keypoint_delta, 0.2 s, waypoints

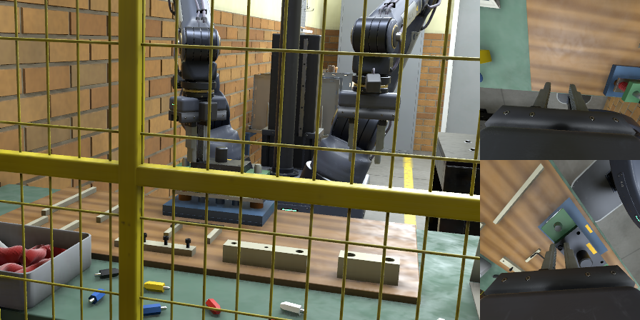R -79 239 1215, 0 100 0, 77 0 63, 15. L 246 211 1126, 0 100 0, -97 0 26, 37. Base. Camera 376, 1 20 98, 100 -4 0

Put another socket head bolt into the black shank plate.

R499486500 L500500500 B500500500
